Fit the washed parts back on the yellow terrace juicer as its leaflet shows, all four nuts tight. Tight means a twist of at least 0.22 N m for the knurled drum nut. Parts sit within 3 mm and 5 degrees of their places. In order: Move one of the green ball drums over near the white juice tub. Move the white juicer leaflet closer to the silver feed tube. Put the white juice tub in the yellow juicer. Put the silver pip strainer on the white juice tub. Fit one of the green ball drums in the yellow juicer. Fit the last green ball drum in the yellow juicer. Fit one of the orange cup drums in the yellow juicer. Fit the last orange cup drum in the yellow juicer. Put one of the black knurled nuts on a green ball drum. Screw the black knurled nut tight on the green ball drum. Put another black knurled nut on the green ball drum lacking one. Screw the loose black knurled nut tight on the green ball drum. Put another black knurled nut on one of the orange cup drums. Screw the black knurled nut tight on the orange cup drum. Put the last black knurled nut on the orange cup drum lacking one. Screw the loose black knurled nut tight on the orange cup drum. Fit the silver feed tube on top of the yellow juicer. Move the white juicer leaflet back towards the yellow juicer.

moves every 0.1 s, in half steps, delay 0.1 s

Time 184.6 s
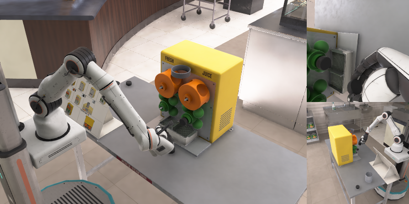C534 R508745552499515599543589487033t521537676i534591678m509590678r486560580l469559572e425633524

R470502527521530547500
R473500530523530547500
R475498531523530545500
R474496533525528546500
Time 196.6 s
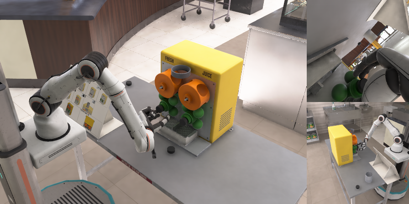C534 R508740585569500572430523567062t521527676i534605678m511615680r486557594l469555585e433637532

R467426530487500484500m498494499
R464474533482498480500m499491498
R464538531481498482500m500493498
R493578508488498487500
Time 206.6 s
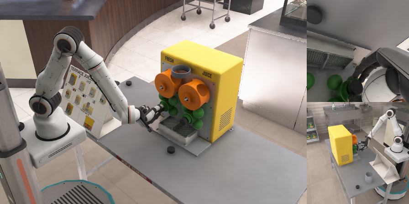C534 R505738588569500573465587533043t522535677i534598678m509599678r486557594l469556584e413620543

Rt500504500i500496500m500496500
R499498502501500503500t500499500i500496500m500496500
R497498501505500504500i500496500m501500500
R497498501511500511500i500495500m500501500
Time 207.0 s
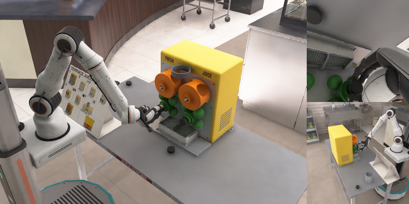C534 R505738588569500573464587534037t522536677i534593678m509595678r486557594l469556584e414620543

R500498500515500517500t500506499i500498499m500497499r500500499
R500498500522500521500t501517496i499494498m499492497r500500496l501500497
R500498500526500523500t502526493i498489497m499487496l501501496
R498498499527500525500t502528492i498487496m499487495r500500496
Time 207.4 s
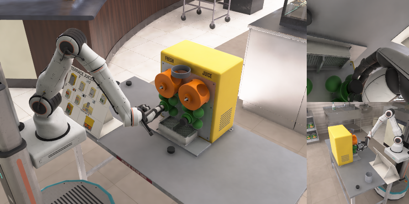C534 R505738588569500572453576545033t522539676i534592678m509594677r486557592l470556582e418623541

R498498499527500525500i498486496m500486495r500500496l501501496
R497498501527500525500r500500496
R498498499527500525500r500501496l501501497
R498498499527500525500r500501496l500501497
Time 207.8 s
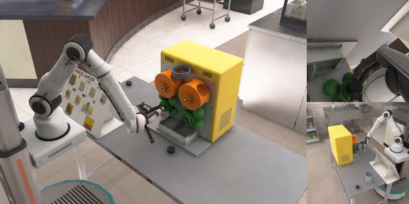C534 R505738588569501572439554558032t521539676i535591678m509593677r486557587l470557578e425629537

R498498499527500523500
R498498499527500523500r499501496l500501497
R498498499527500525500
R498498499529500526500
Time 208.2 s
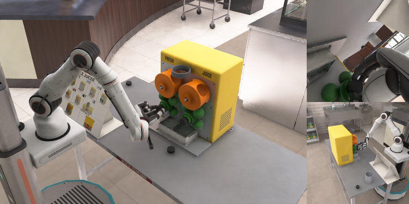C534 R505738588569501572431529566032t521539676i535591678m509593677r486558582l470559574e432635534

R498498499527500525500t503524493i497488496m499488496r500502498l500501498
R498498499527502525500t502518495i497491497m500491497
R498496499527502523500t502521494i497489497m500489496
R498496499527500523500t502524493i498487496m500488496r499502499
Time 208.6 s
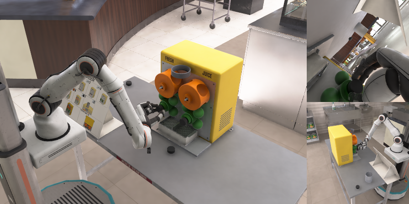C534 R505738588569501572428501569032t522539676i534592678m509594677r486560580l469560572e438642532

R498496499527500525500t502527492i498486496m499487495
R498498499529502526500t502524493i498487496m499488496
R498498499529502526500t502526492i497486496m499486495
R498496499527502525500
